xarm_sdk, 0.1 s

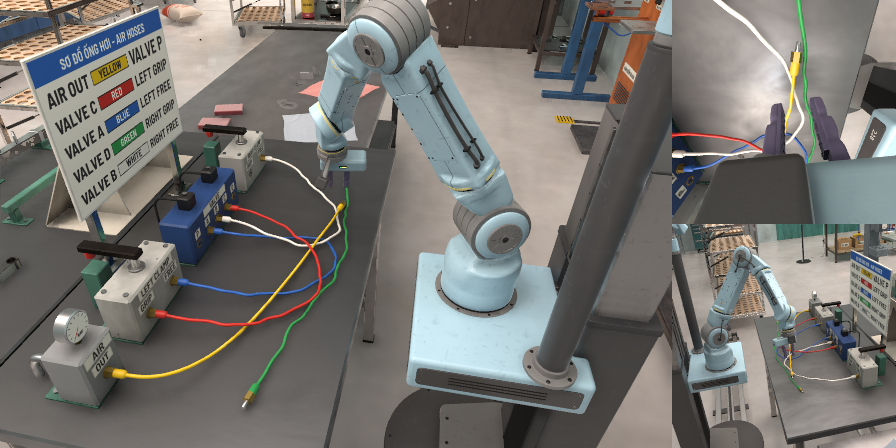R 407 -197 101, 4 -25 -97, -98 -17 0, 27. Base. Camera 199 798 692, 16 -80 -58, -98 -20 0
arm.set_servo_cartesian([407.5, -197.4, 101.3, -180.0, -14.9, -80.1])
arm.set_gripper_position(314)
base.move(0.0, 0.0, 0.0)

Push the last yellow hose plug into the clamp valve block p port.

arm.set_servo_cartesian([403.0, -199.3, 88.3, -180.0, -14.8, -86.0])
base.move(0.0, 0.2, 0.0)
